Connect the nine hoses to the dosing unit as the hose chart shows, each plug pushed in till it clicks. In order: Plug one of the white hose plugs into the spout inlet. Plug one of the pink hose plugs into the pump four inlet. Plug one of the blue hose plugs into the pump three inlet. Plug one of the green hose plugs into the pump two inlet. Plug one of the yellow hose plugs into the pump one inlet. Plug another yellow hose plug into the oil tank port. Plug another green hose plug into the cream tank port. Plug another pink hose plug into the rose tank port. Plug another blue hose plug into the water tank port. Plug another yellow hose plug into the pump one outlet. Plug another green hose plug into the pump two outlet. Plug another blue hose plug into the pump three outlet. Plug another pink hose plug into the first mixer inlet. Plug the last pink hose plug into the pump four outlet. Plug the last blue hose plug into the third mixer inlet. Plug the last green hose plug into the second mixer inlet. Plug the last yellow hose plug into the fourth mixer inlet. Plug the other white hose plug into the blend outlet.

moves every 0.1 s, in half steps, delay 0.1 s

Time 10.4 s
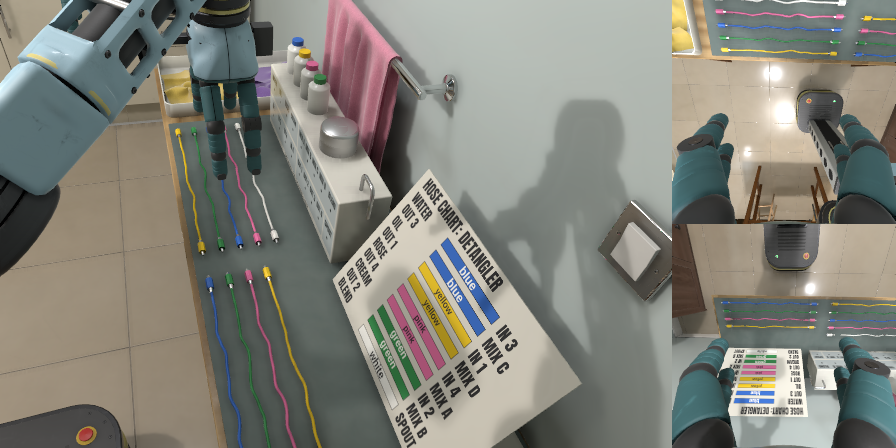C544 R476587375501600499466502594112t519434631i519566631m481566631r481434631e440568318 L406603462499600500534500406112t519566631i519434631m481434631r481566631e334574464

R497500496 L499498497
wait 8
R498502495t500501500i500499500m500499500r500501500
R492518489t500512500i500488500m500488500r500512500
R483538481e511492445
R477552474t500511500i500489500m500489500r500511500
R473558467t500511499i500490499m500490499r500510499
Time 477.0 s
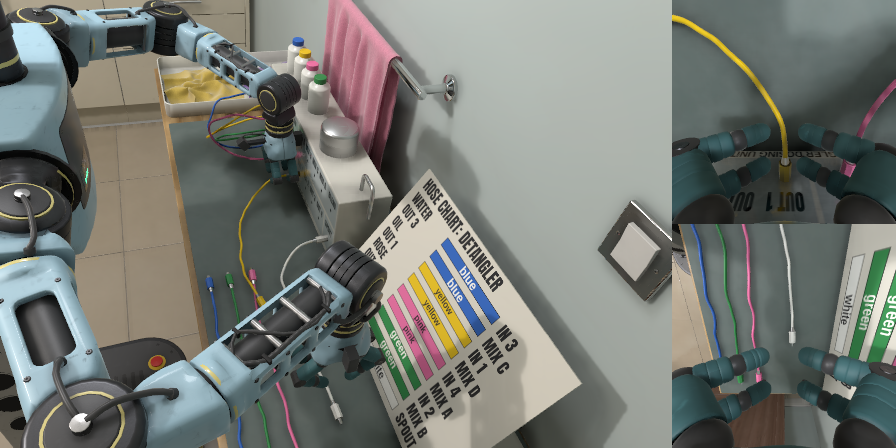C544 R516670348499600499594501534024t519480609i519520609m481520609r481480609e460614295 L487690480503600501469500595023t519520609i519480609m481480609r481520609e420625518

L474482485498498504500
L472482480498494504500
L471484473498486504500
L472484467499480502500
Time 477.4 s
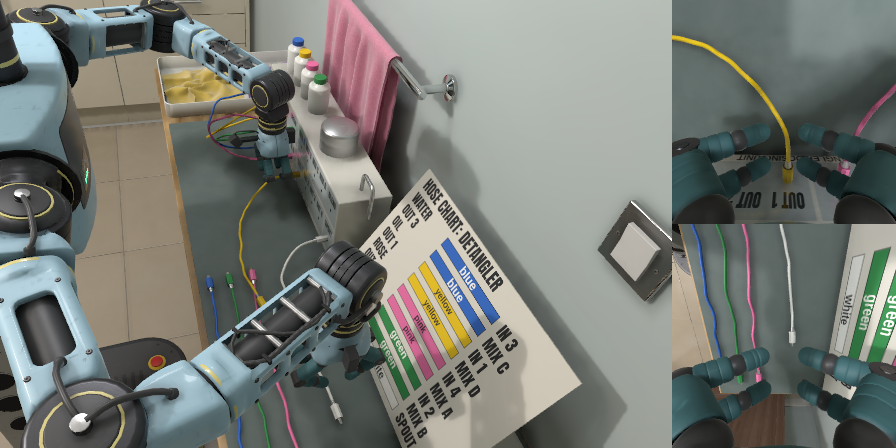C544 R516670348499600499594501534024t519480609i519520609m481520609r481480609e460614295 L482687477502600500467500594023t519520609i519480609m481480609r481520609e419624519

L472484458499474502500
L474486452499468502500
L476488449499464502500
L476492449499464502500
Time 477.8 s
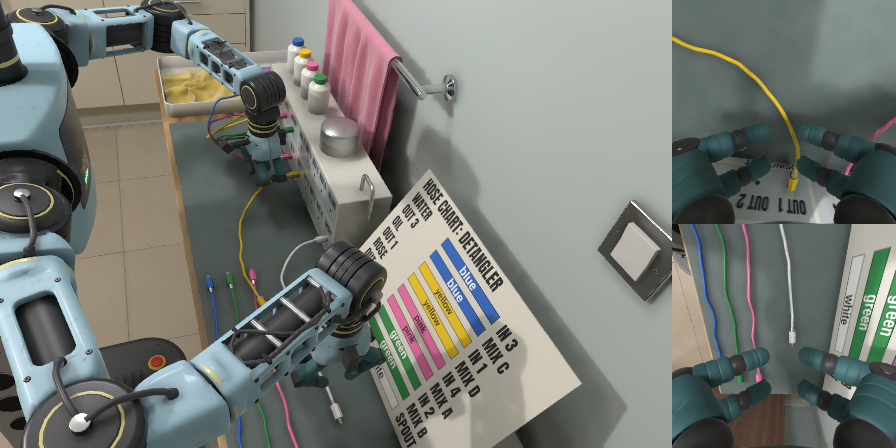C544 R516670348499600499594501534024t519480609i519520609m481520609r481480609e460614295 L478685470501600500452500588023t519520609i519480609m481480609r481520609e419624519

L478496449500462500500
L480498448500462500500
L482502449500458500500e522504482
L483504448500456500500
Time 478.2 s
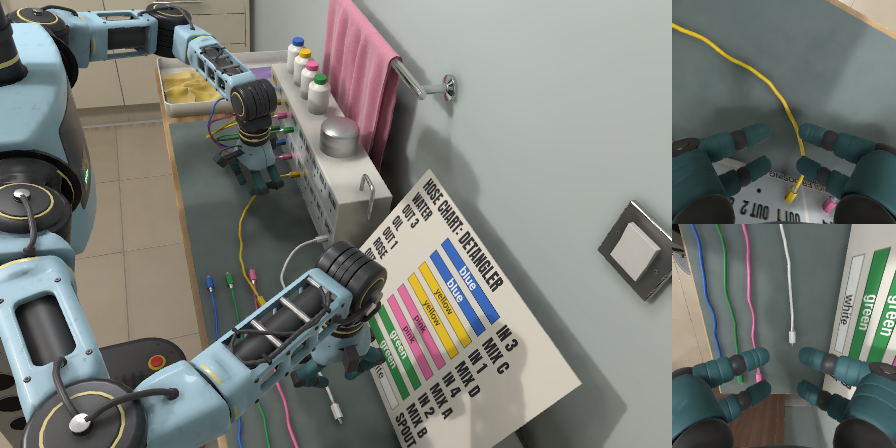C544 R516670348499600499594501534024t519480609i519520609m481520609r481480609e460614295 L475684461501600501433500574023t519520609i519480609m481480609r481520609e422625517

L486506447498454499500
L487506445498454499500
L490506446498454499500
L492506447498454499500
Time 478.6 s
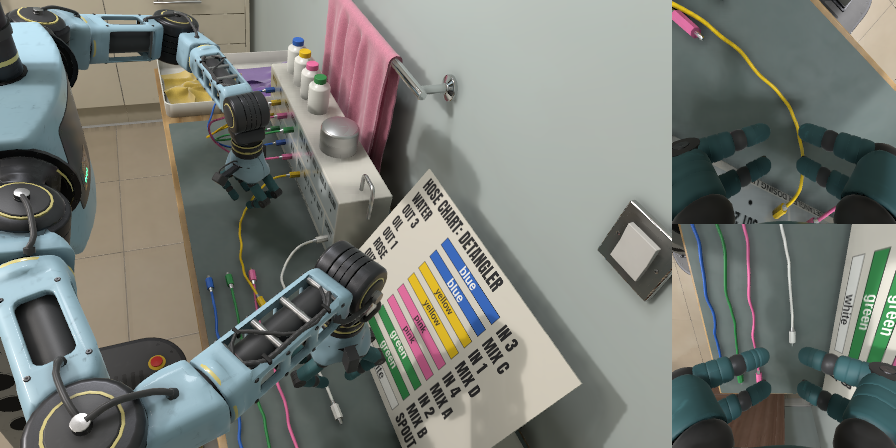C544 R516670348499600499594501534024t519480609i519520609m481520609r481480609e460614295 L472685451501600501416500554023t519520609i519480609m481480609r481520609e427627513

L493506450498456499500
L492508452500458500500
L492508456500460500500
L493508459500462500500
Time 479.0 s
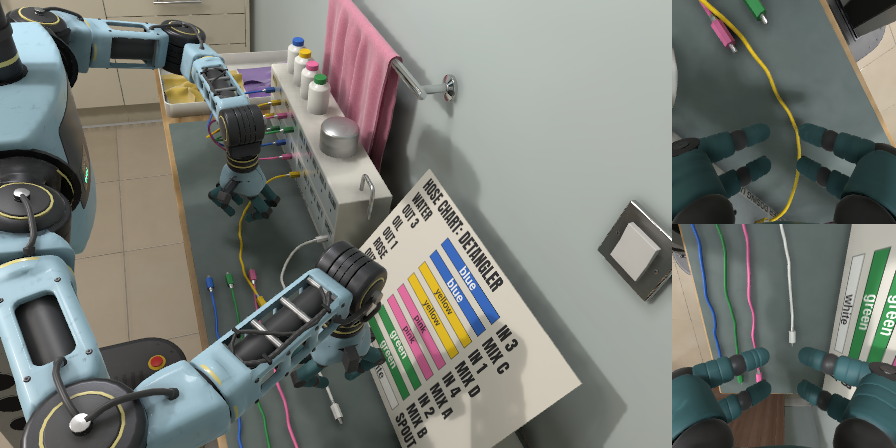C544 R516670348499600499594501534024t519480609i519520609m481520609r481480609e460614295 L471686442500600501405500530023t519520609i519480609m481480609r481520609e431630507

L492508461498464499500
L494508462498468499500
L495510464498472499500
L497514470500474500500
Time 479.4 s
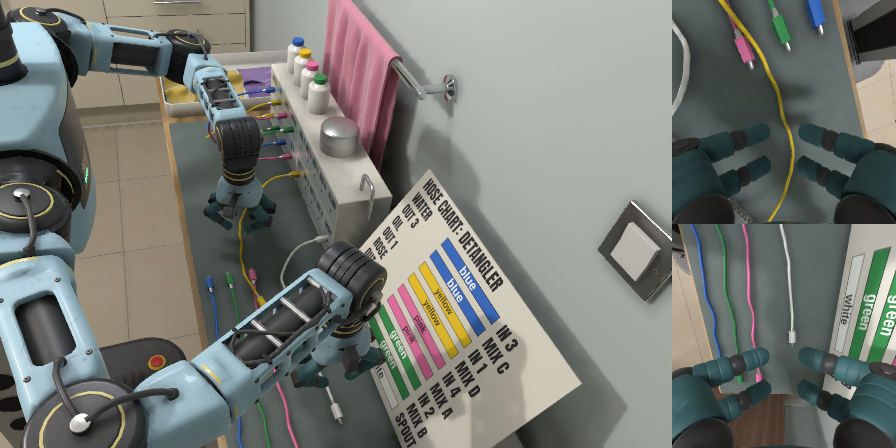C544 R516670348499600499594501534024t519480609i519520609m481520609r481480609e460614295 L470688435500600501400500509023t519520609i519480609m481480609r481520609e434632503

L497518474500478500500
L498518477500480500500e509506482
L498516481498482499500
L497514483499484497500
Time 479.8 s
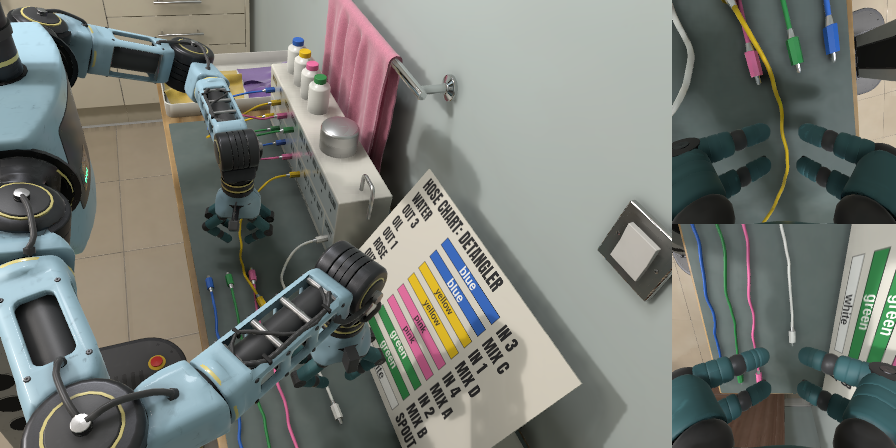C544 R516670348499600499594501534024t519480609i519520609m481520609r481480609e460614295 L470691430500600501400500495023t519520609i519480609m481480609r481520609e436635498

L496514485499486497500
L498514486500488500500
L497512488500488500500
L497510488500490500500
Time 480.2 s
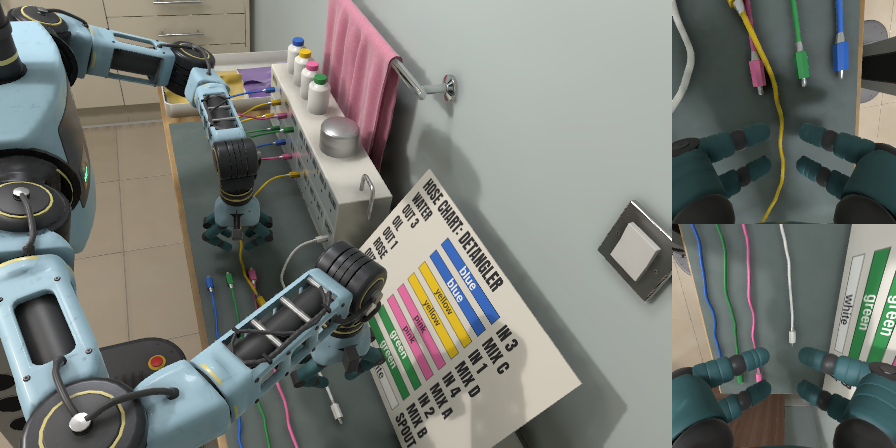C544 R516670348499600499594501534024t519480609i519520609m481520609r481480609e460614295 L470694428500600501401500487023t519520609i519480609m481480609r481520609e437636496

L497506492
hold
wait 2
L499502502
L502506501
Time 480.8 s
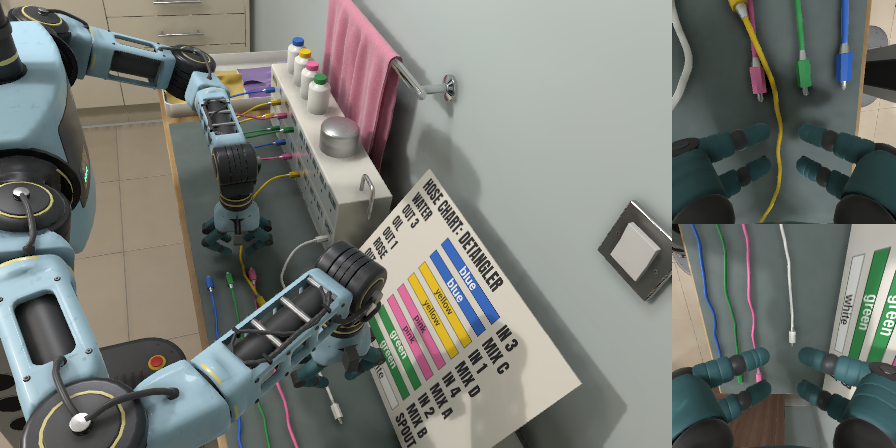C544 R516670348499600499594501534024t519480609i519520609m481520609r481480609e460614295 L470695426500600501401500484023t519520609i519480609m481480609r481520609e437637495

L502510501498498499500
L504512502
L504512502
L502512501
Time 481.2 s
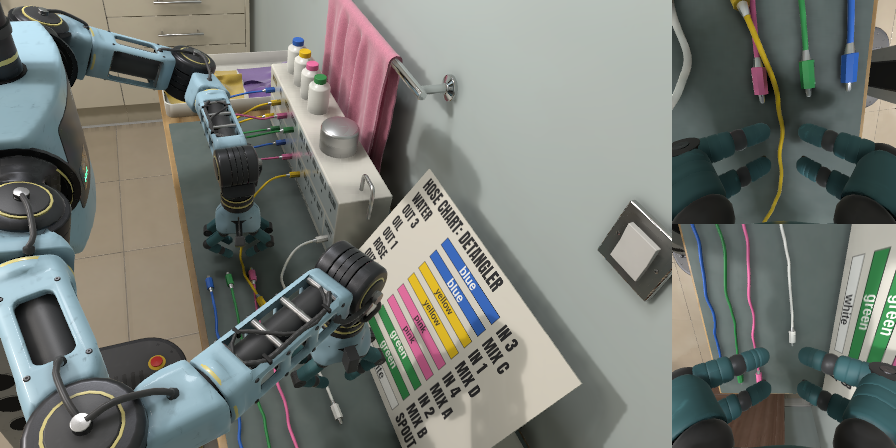C544 R516670348499600499594501534024t519480609i519520609m481520609r481480609e460614295 L471696426500600500401500483023t519520609i519480609m481480609r481520609e437637494

L500512500
L497514501
L497514501
L497514501
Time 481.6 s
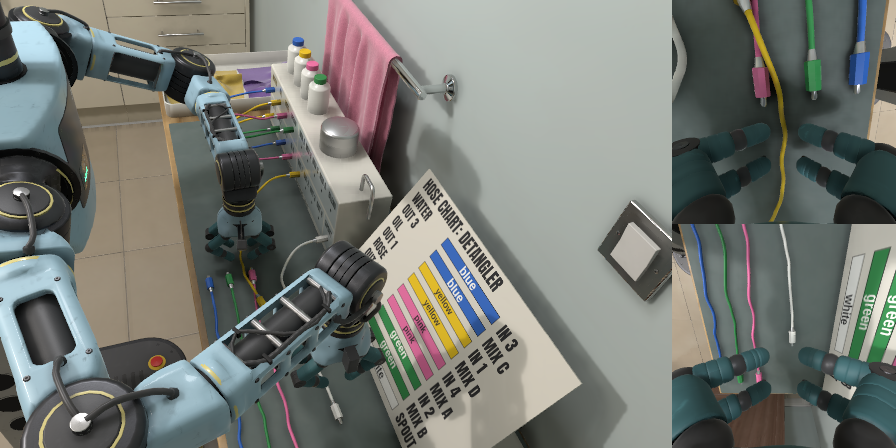C544 R516670348499600499594501534024t519480609i519520609m481520609r481480609e460614295 L471699426500600500402500483023t519520609i519480609m481480609r481520609e437638494

L499512502
L499510502
L497506501
L496504500
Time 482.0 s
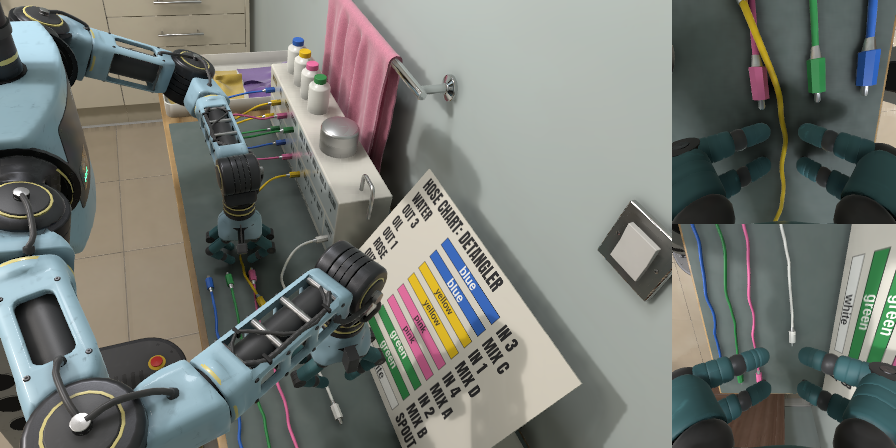C544 R516670348499600499594501534024t519480609i519520609m481520609r481480609e460614295 L471701426500600500402500483023t519520609i519480609m481480609r481520609e436639494

L496504500
hold
L497504501
L497504501
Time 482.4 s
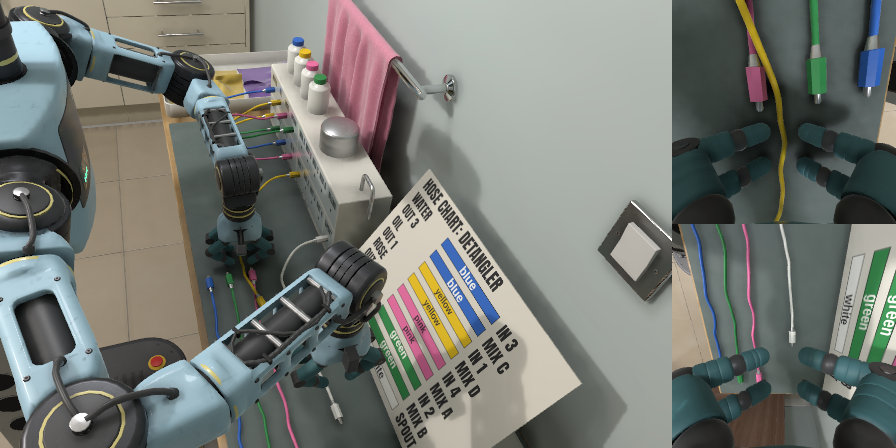C544 R516670348499600499594501534024t519480609i519520609m481520609r481480609e460614295 L471702426500600500402500483023t519520609i519480609m481480609r481520609e436640494

L497504501
L497504501
L497498501
hold
hold
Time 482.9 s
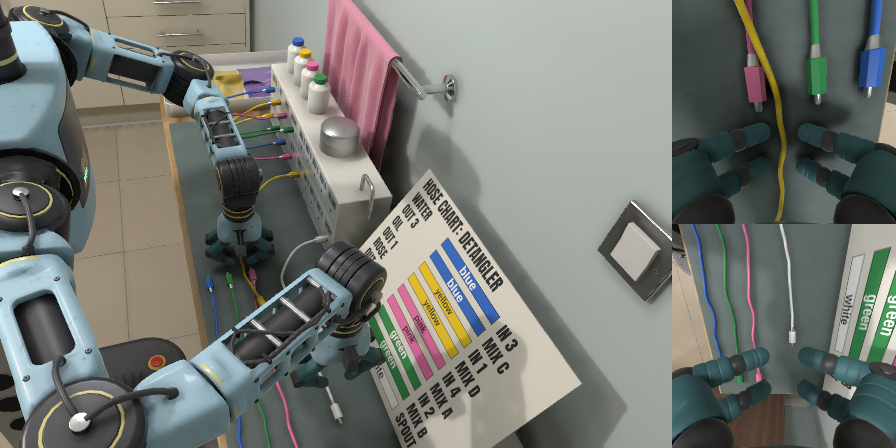C544 R516670348499600499594501534024t519480609i519520609m481520609r481480609e460614295 L471702426500600500402500483023t519520609i519480609m481480609r481520609e436640494

hold
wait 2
Lt500495500i500505500m500505500r500495500
hold
Lt500495500i500505500r500495500
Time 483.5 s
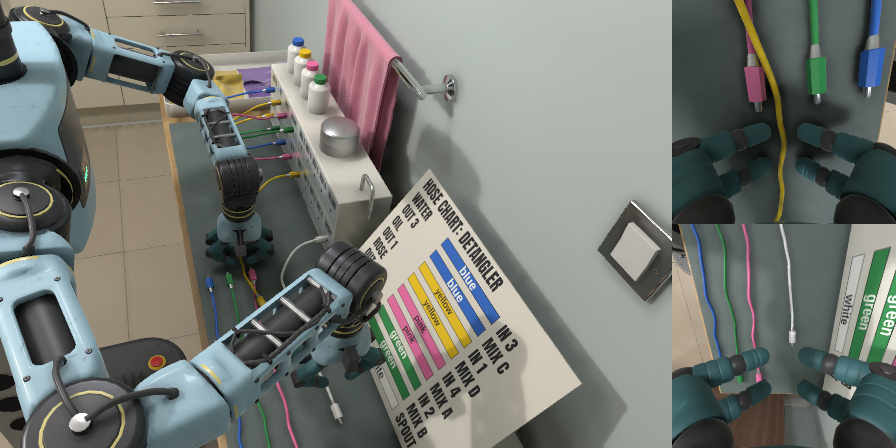C544 R516670348499600499594501534024t519480609i519520609m481520609r481480609e460614295 L471702426500600500402500483019t519517609i519482609m481482609r481518609e436640494

Lt500495500i500505500m500505500r500495500
Lt500495500i500505500m500505500r500495500
Lt500495500i500505500r500495500
Lt500495500i500505500m500505500r500495500
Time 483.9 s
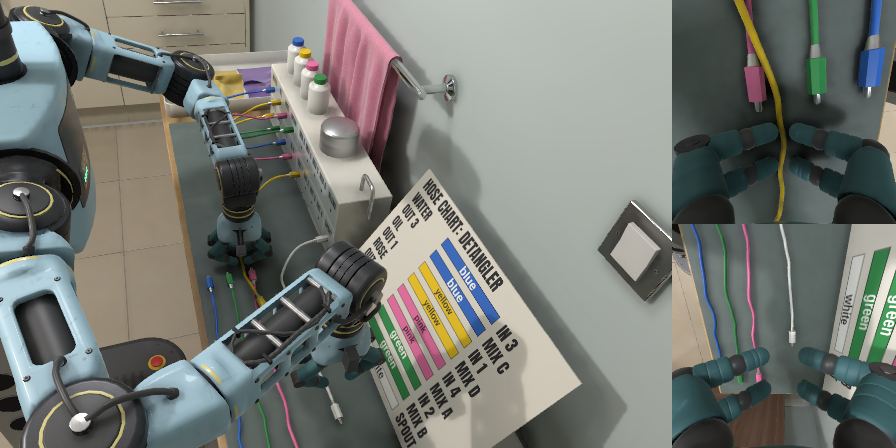C544 R516670348499600499594501534024t519480609i519520609m481520609r481480609e460614295 L471702426500600500402500483007t519511609i519488609m481488609r481512609e436640494

Lt500495500i500505500m500505500r500495500
L497500501t500495500i500505500r500495500
L497502501t500495500i500505500m500505501r500495501
Lt500494499i500506499m500505500r500495500
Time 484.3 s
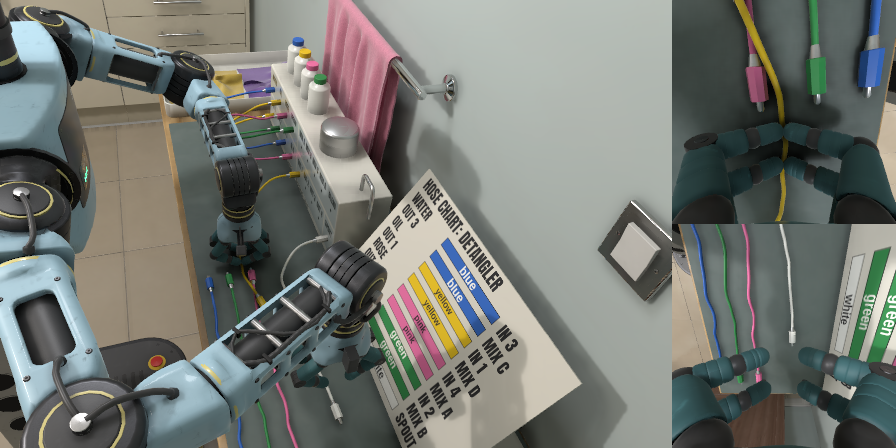C544 R516670348499600499594501534024t519480609i519520609m481520609r481480609e460614295 L471702426500600500401500483000t519507610i519492610m481492609r481507609e436640494

Lt500499499i500501499r500494500
L499504502m500507498r500494498
L499504502t500497497i500503497m500503497r500497497
L499502502t500495497i500506496m500505496r500495496
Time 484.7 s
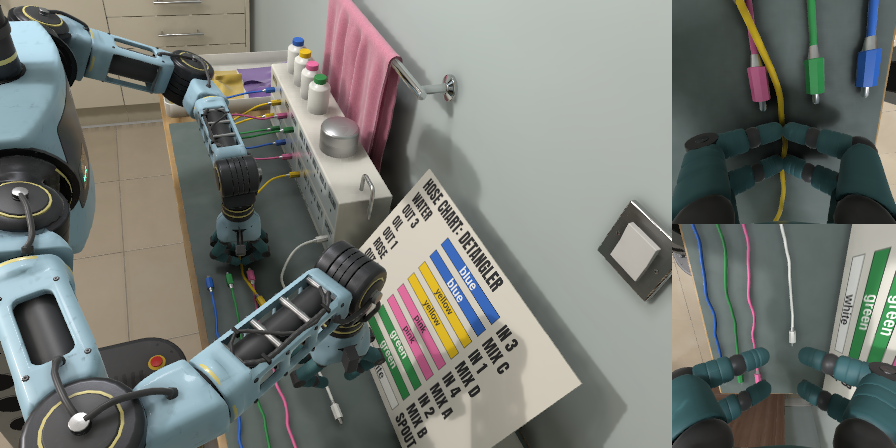C544 R516670348499600499594501534024t519480609i519520609m481520609r481480609e460614295 L471702426500600500402500483000t519507611i519491611m481493611r481506611e436640494

Lt500494496i500507495m500507494r500493494
L499500502
hold
hold
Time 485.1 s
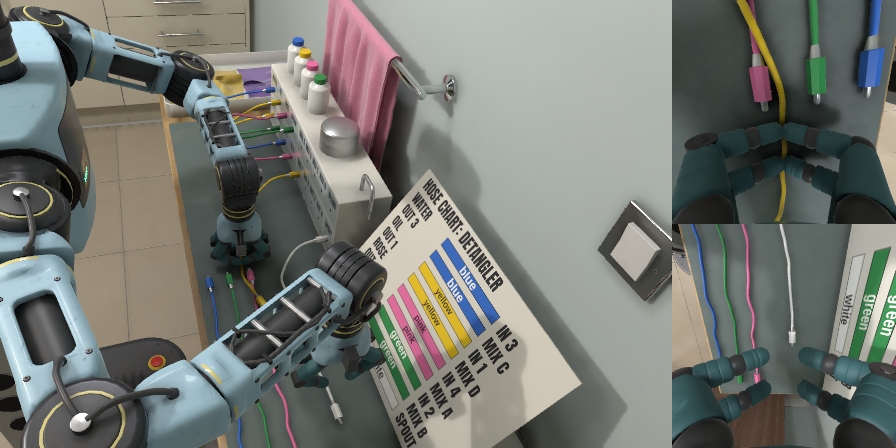C544 R516670348499600499594501534024t519480609i519520609m481520609r481480609e460614295 L471702426500600500402500483000t519505610i519492610m481493610r481506610e436640494

hold
hold
L497484501495500497500
L498470504490502497500
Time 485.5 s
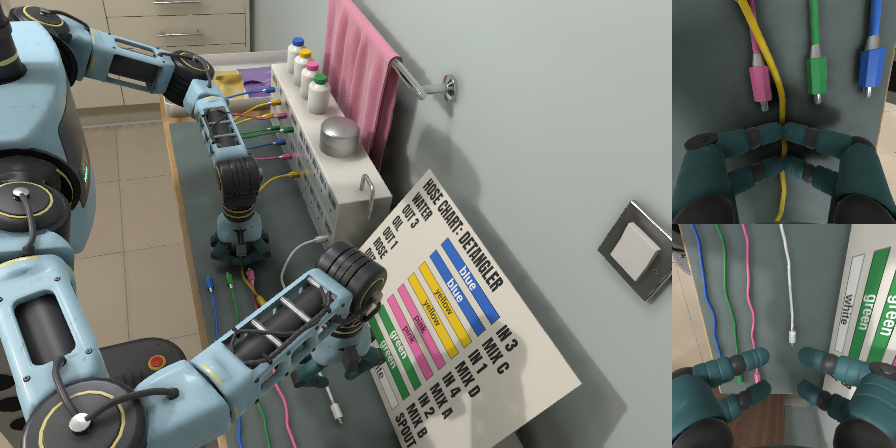C544 R516670348499600499594501534024t519480609i519520609m481520609r481480609e460614295 L471702426500600500402500483000t519505610i519492610m481493610r481506610e436640494

L500452504484502497500
L505442507479502497500
L516424508474500494500
L528412507471500495500
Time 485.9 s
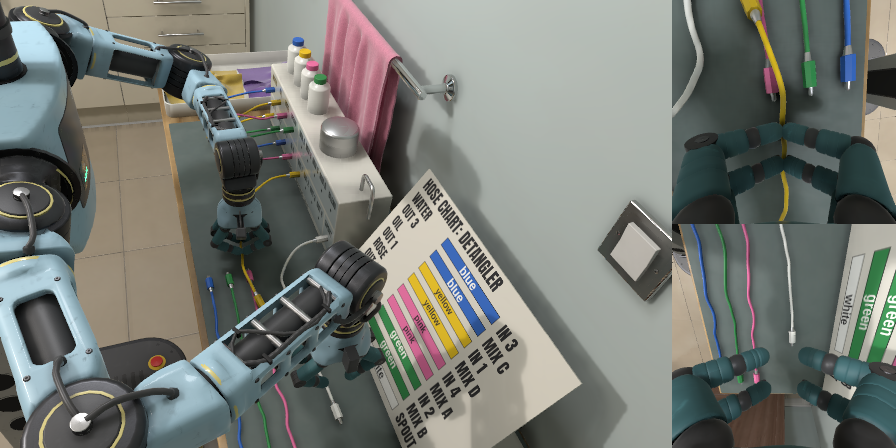C544 R516670348499600499594501534024t519480609i519520609m481520609r481480609e460614295 L472694426502600490401501484000t519505610i519492610m481493610r481506610e434638498

L549414499471502495500
L568432493477506498500
L571478481489514499500
L561526474503522499500
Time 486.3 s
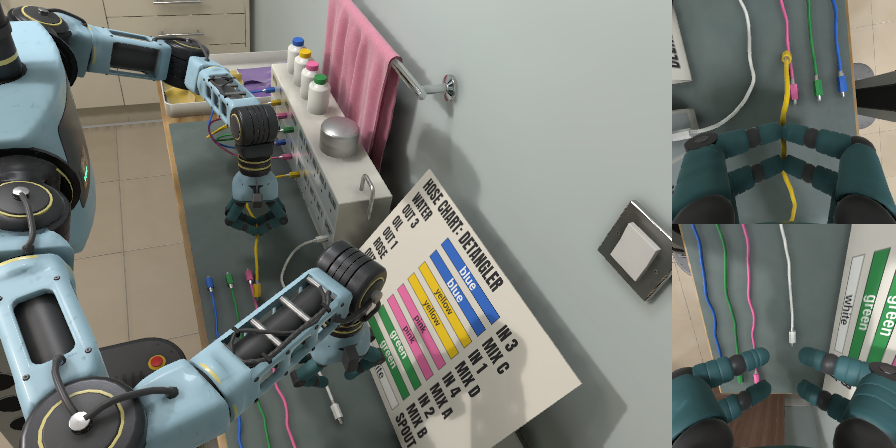C544 R516670348499600499594501534024t519480609i519520609m481520609r481480609e460614295 L481681426504597475401500485000t519505610i519492610m481493610r481506610e433635501

L535564477520522501500
L511582485530516501500e531504440
L495578496533508500500
L490564502529502499500
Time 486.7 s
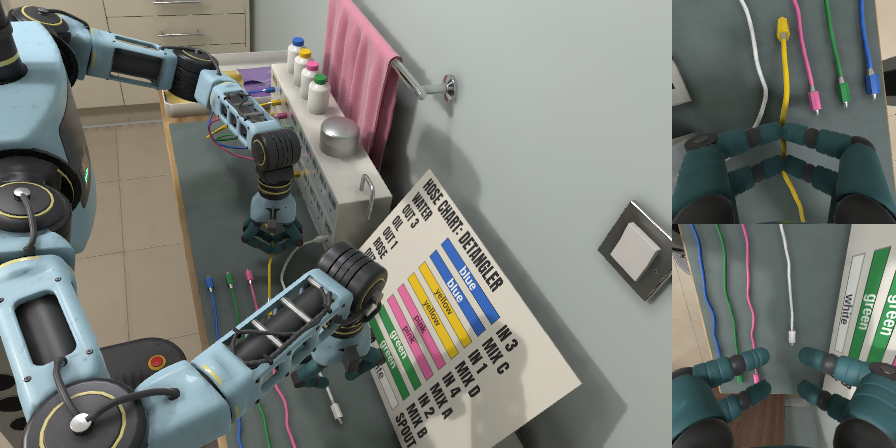C544 R516670348499600499594501534024t519480609i519520609m481520609r481480609e460614295 L487691422500599486400499497000t519505610i519492610m481493610r481506610e439635492

L491546505523500498500
L491534505519500498500
L494520504
hold
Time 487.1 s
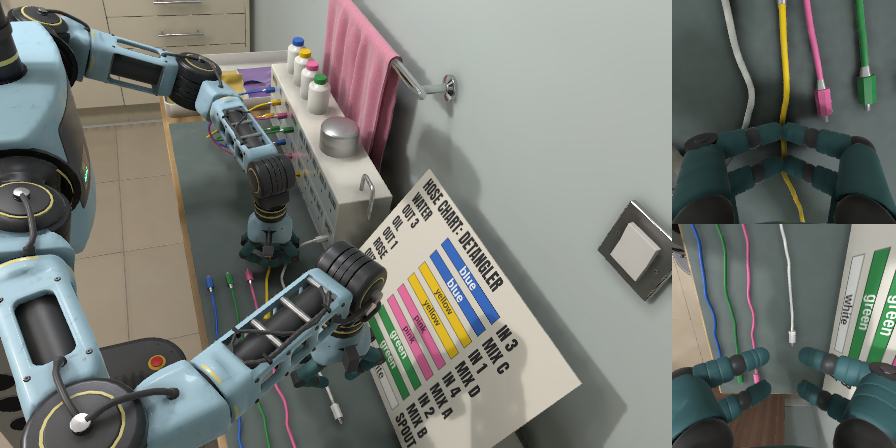C544 R516670348499600499594501534024t519480609i519520609m481520609r481480609e460614295 L486699423500600499400500497000t519505610i519492610m481493610r481506610e441636486

hold
hold
L499482502489494499500
L498466504480486499500
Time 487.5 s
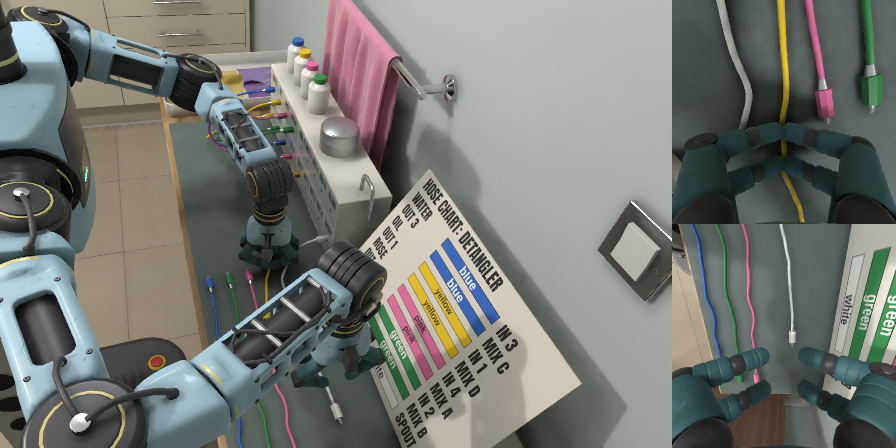C544 R516670348499600499594501534024t519480609i519520609m481520609r481480609e460614295 L486700423501600500400501497000t519505610i519492610m481493610r481506610e442636485

L499450506470478497500
L497448505469472496500
L499452506471468495500
L500466504479466497500
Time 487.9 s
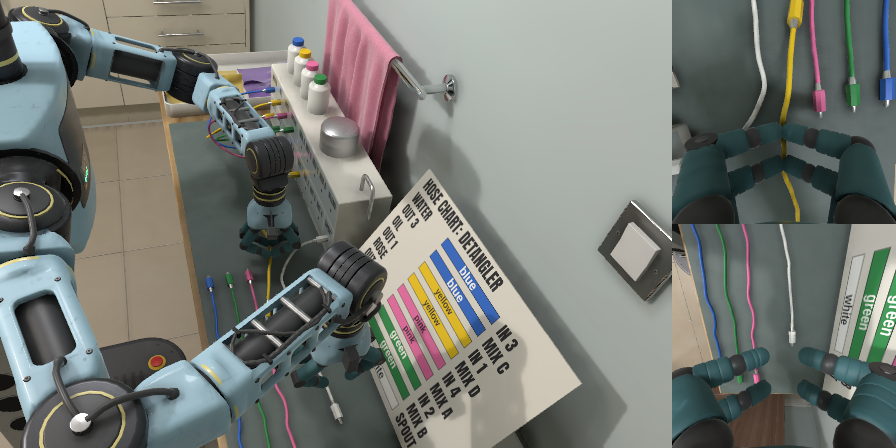C544 R516670348499600499594501534024t519480609i519520609m481520609r481480609e460614295 L486692423504599485401501484000t519505610i519492610m481493610r481506610e439637492

L500496500497466501500
L501526498514470507500e515498474
L500546496524482509500
L499548497529496509500
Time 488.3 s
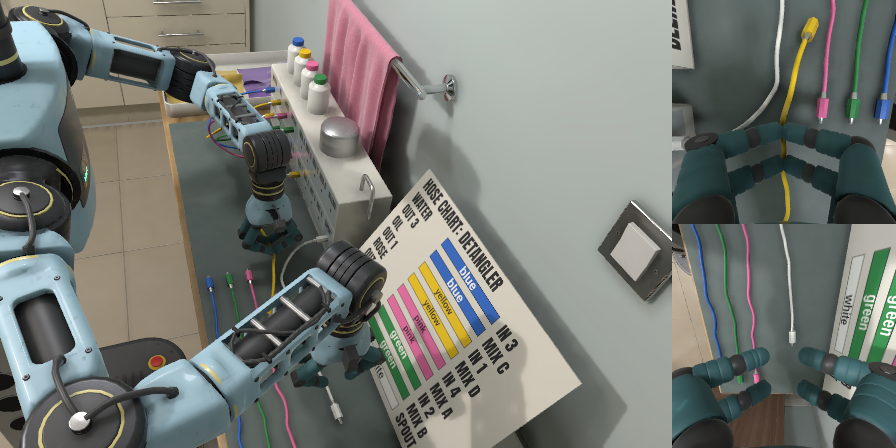C544 R516670348499600499594501534024t519480609i519520609m481520609r481480609e460614295 L487692423505599485406500465000t519505610i519492610m481493610r481506610e437638494

L496544498525506508500
L495534497519512507500
L496520498512510503500
hold
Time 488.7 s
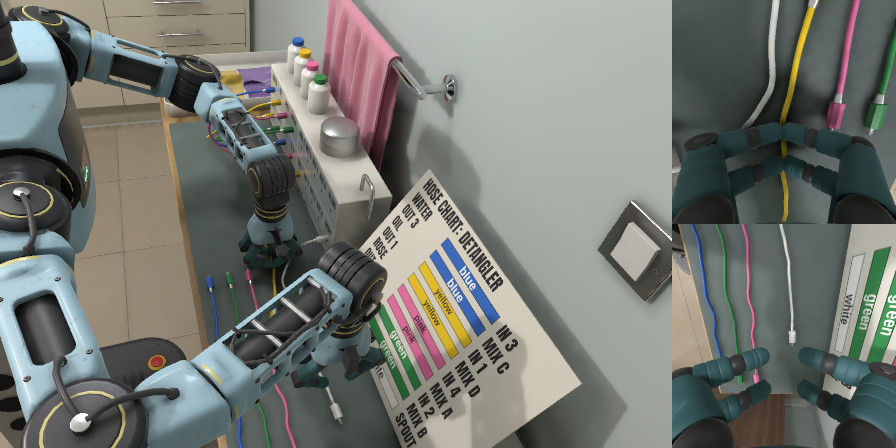C544 R516670348499600499594501534024t519480609i519520609m481520609r481480609e460614295 L486699423500600499405500468000t519505610i519492610m481493610r481506610e441637486

hold
L497500501
hold
hold
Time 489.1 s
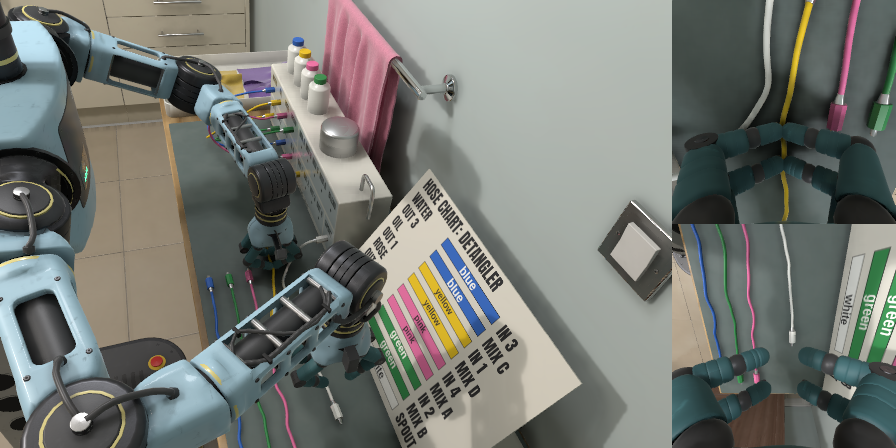C544 R516670348499600499594501534024t519480609i519520609m481520609r481480609e460614295 L486700423500600500405500470000t519505610i519492610m481493610r481506610e441637485

L497502501t500497497i500506496m500505496r500495496
L497504501t500504499i500499498m500498498r500502498
Lt500511499i500491499m500490499r500511499
Li500489499m500488499r500513499
Lt500511500i500489500m500489500r500511500
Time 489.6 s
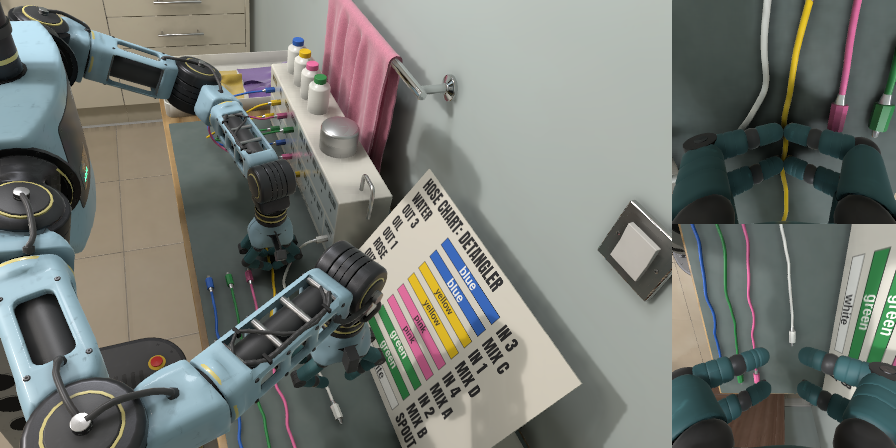C544 R516670348499600499594501534024t519480609i519520609m481520609r481480609e460614295 L486701423500600500405500470003t519509609i519490609m481490609r481509609e441638484

Lt500506500i500492500m500494500
Li500494500
hold
hold
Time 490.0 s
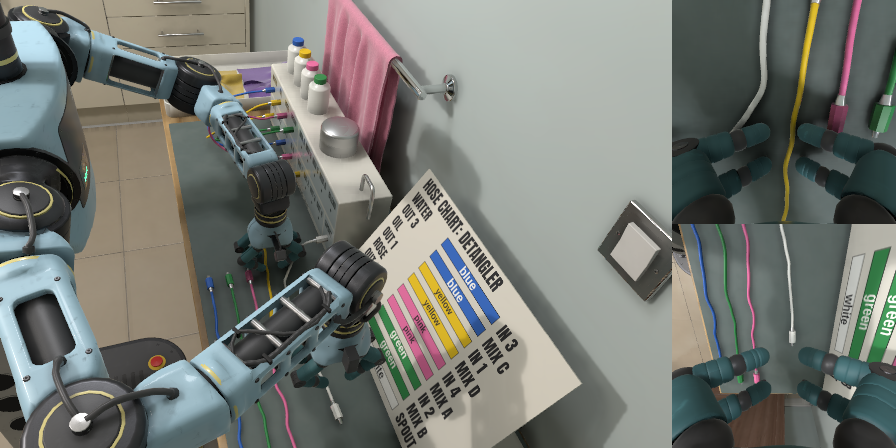C544 R516670348499600499594501534024t519480609i519520609m481520609r481480609e460614295 L486701423500600500405500470024t519519609i519479609m481480609r481519609e441638484

hold
L497482501
L495466497i500500501
L490452489i500501501
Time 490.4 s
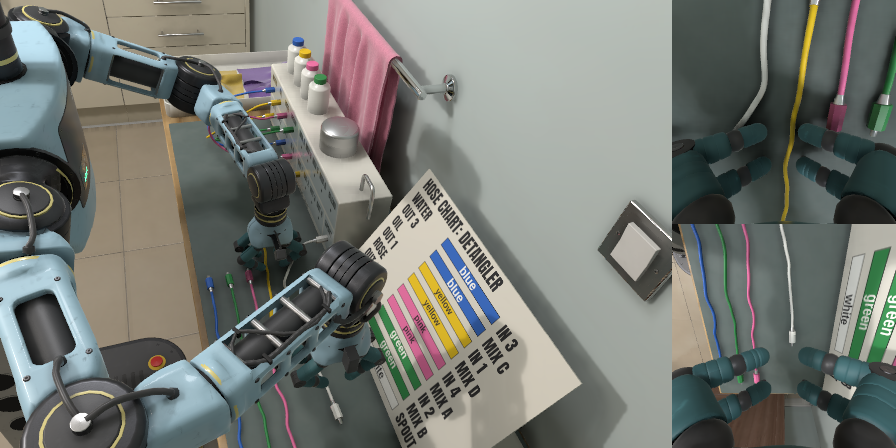C544 R516670348499600499594501534024t519480609i519520609m481520609r481480609e460614295 L486699423500600500405500470026t519520609i519478609m481480609r481520609e441638485

L480450473i500502501
L460458445500498500500i500502500
L438470421498498499500
L431488418e509506462
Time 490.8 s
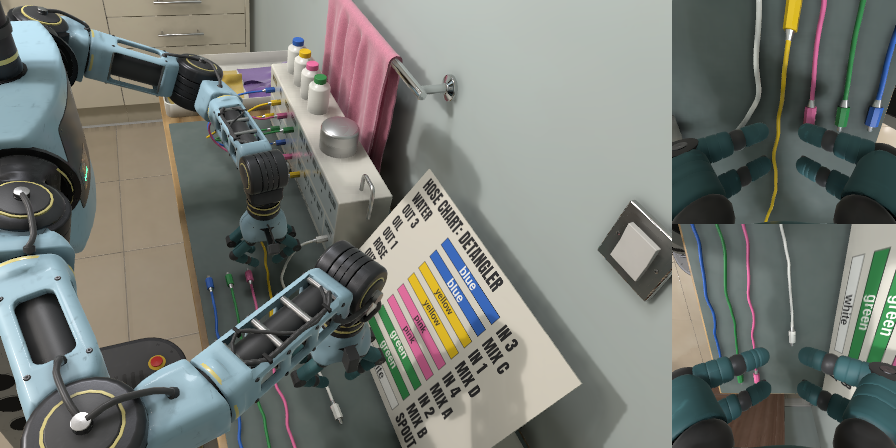C544 R516670348499600499594501534024t519480609i519520609m481520609r481480609e460614295 L482692417500600500405500469024t519520609i519479609m481480609r481520609e443635484

L434502429i500501500
L448512446497500501500
L461516461
L475512477
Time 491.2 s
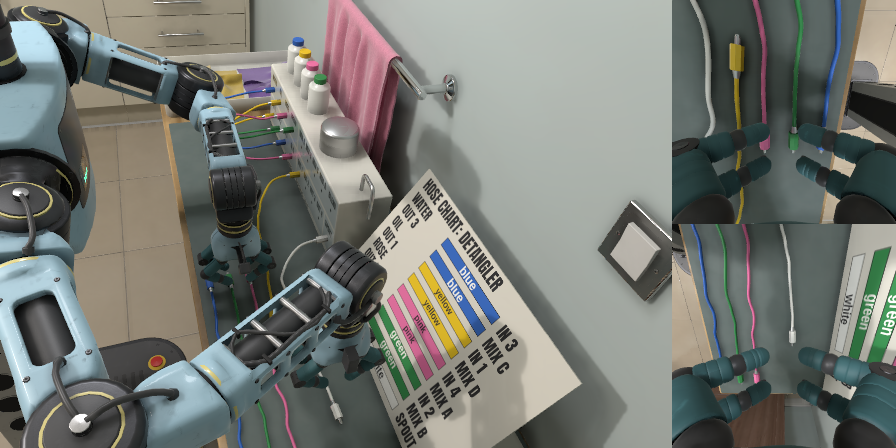C544 R516670348499600499594501534024t519480609i519520609m481520609r481480609e460614295 L472692405501600499405500469023t519520609i519480609m481480609r481520609e444637477

L487506489498500499500
hold
hold
hold
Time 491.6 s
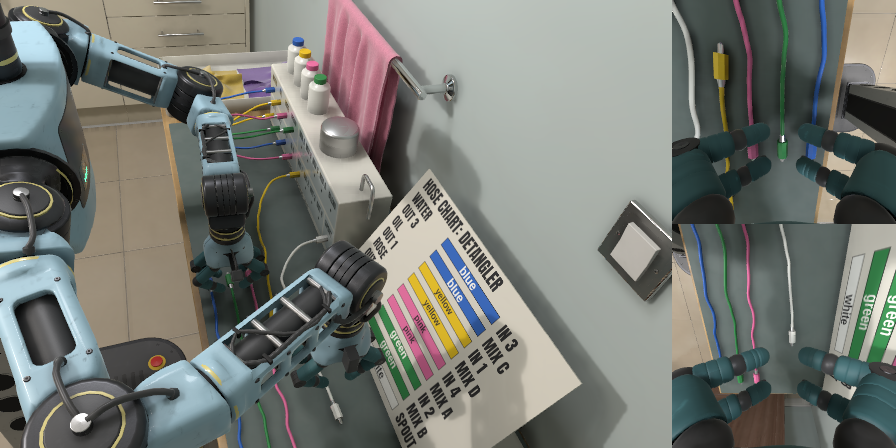C544 R516670348499600499594501534024t519480609i519520609m481520609r481480609e460614295 L470693403501600498405500469023t519520609i519480609m481480609r481520609e443638476

L497502501t500499499i500502499m500502499r500498499
L498506499t500497499i500505498m500504498r500495498
L498510499t500499500i500501499m500501499r500499499
L499512497t500498499i500503498m500503498r500497498
L499512497t500500501i500501500m500501500r500499500
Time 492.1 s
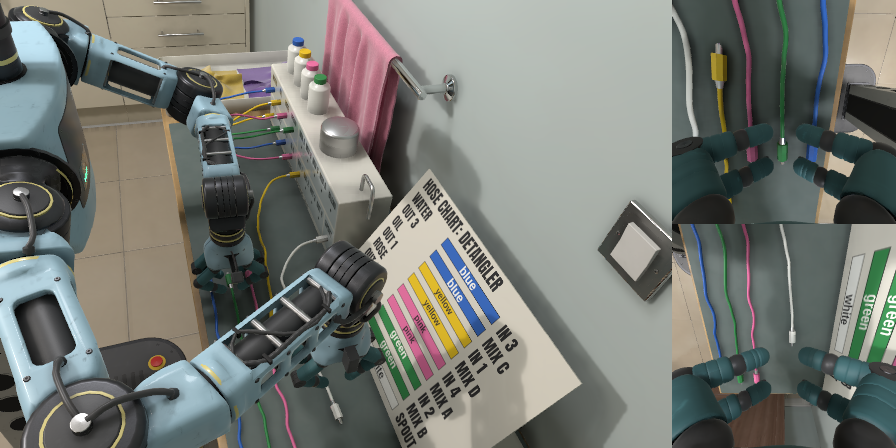C544 R516670348499600499594501534024t519480609i519520609m481520609r481480609e460614295 L470695402501600498405500469019t519518608i519483608m481482608r481517608e443639476

L499512497t500498499i500503499m500503499r500497499
L498514499t500500501i500499502m500500502r500501502
L498514499
L497514501
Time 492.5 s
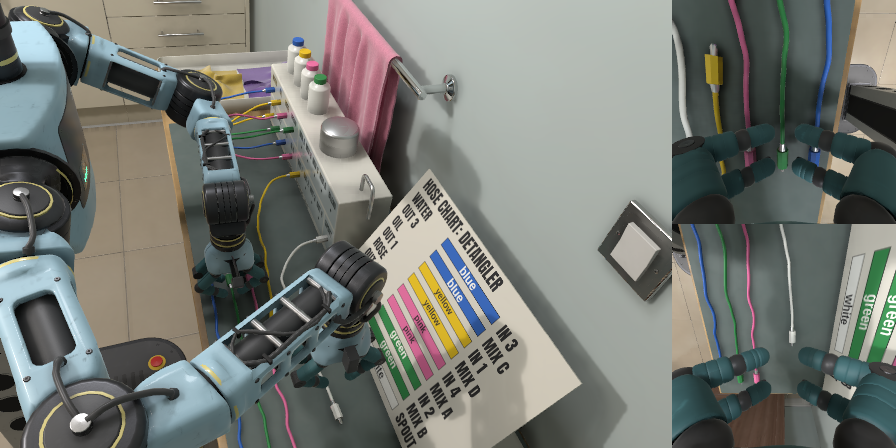C544 R516670348499600499594501534024t519480609i519520609m481520609r481480609e460614295 L470697402501600498405500469017t519517608i519484608m481484608r481516608e443640475

L497512501
L497512501
L497512501
L497512501
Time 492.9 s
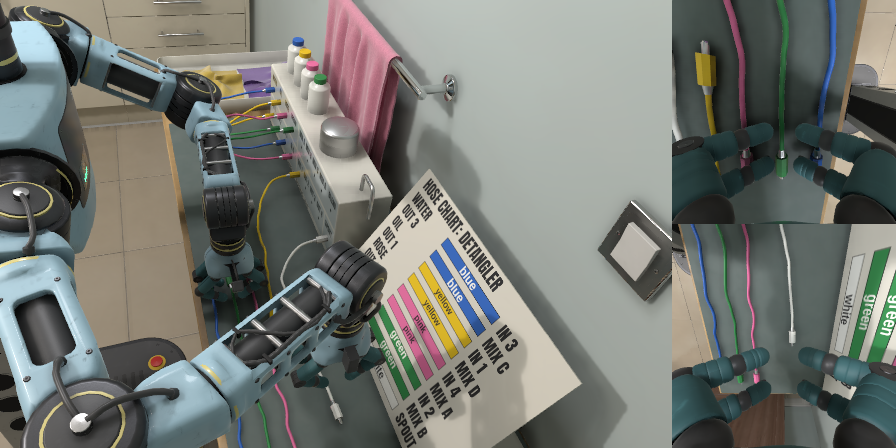C544 R516670348499600499594501534024t519480609i519520609m481520609r481480609e460614295 L470699402501600498405500469018t519517609i519483609m481483609r481517609e443641475

L499510502
L499508502
L497506501
L497504501
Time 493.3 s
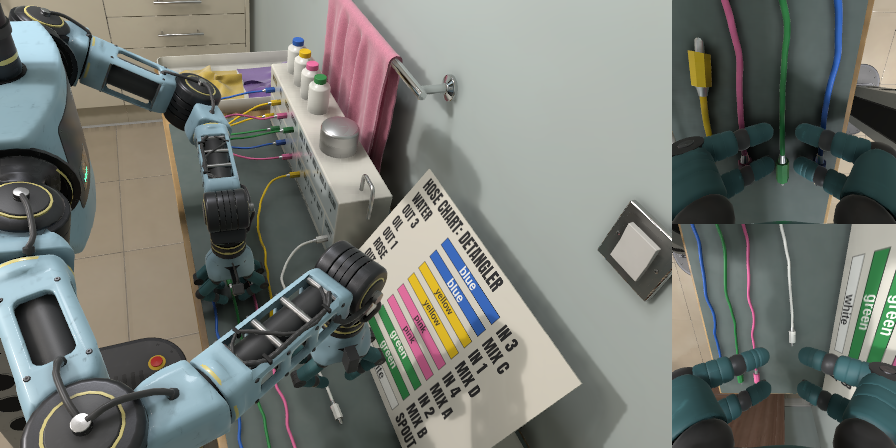C544 R516670348499600499594501534024t519480609i519520609m481520609r481480609e460614295 L470701402501600498405500469018t519517609i519483609m481483609r481517609e442642474

L496504503
L496504503
hold
L497498501
